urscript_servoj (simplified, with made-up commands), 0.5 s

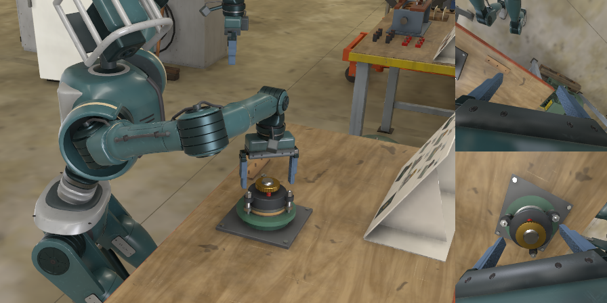R joints 116 34 -108 105 -70 82 141, 431 -124 117, 0 0 -100, -97 -26 0, 110. L joints -1 126 29 109 133 -99 33, 326 328 295, 0 0 -100, 0 100 0, 110. Torso joints 325. Base. Camera 371 -1418 822, -3 90 -44, 100 4 2
right: servoj([2.0200, 0.6019, -1.8871, 1.8381, -1.2281, 1.4316, 2.4602])
right: rq_move(0)
left: servoj([-0.0129, 2.2000, 0.5007, 1.9033, 2.3299, -1.7355, 0.5694])
left: rq_move(0)
set_torso([0.325])
set_base([0.000, 0.000, 0.0000])

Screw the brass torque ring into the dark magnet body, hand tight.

right: servoj([2.1956, 0.6947, -1.8092, 1.9547, -1.0684, 1.5626, 2.5072])
left: servoj([-0.0137, 2.1997, 0.5003, 1.9042, 2.3292, -1.7343, 0.5698])
